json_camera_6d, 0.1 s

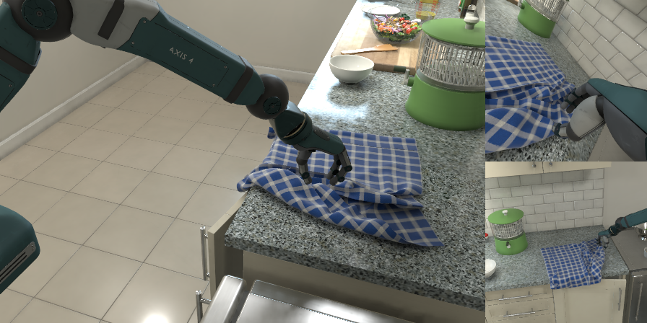R 155 32 903, 2 78 62, 99 -10 9, 33, tips 15 24 124, 21 71 125, 4 73 125. Camera 1523, 1 -84 -55
{"arm": {"position": [0.155, 0.032, 0.903], "rotation": [-0.133, -0.615, 0.777, 0.991, -0.102, 0.089], "gripper": 0.033, "thumb": [0.015, 0.024, 0.124], "index": [0.021, 0.071, 0.125], "middle": [0.004, 0.073, 0.125]}}

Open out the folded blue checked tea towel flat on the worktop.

{"arm": {"position": [0.144, 0.021, 0.931], "rotation": [-0.108, -0.661, 0.742, 0.993, -0.099, 0.057], "gripper": 0.037, "thumb": [0.015, 0.021, 0.124], "index": [0.021, 0.073, 0.125], "middle": [0.005, 0.073, 0.125]}}
